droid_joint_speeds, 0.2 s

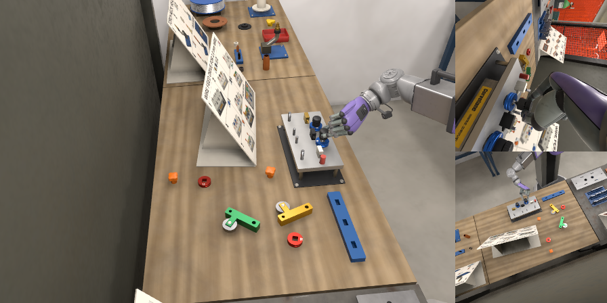R joints 76 79 95 64 -82 -165, 379 -533 121, 70 -42 -57, 52 85 1, 5, tips 16 29 122, 15 65 123, 7 32 70, -8 28 64, -17 31 57. Torso joints 708. Base. Camera 815 267 834, -12 -74 -67, -98 20 -5

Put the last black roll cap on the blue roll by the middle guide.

[0.00, -0.02, 0.006, 0.00, 0.00, -0.02, 1.00, 0.000, 0.000, 0.000, 0.000, 0.000, 0.000, 0.000, 0.000, 0.000, 0.000, 0.000, 0.000, 0.000, 0.000, 0.000, 0.000, 0.000, 0.000, 0.00]
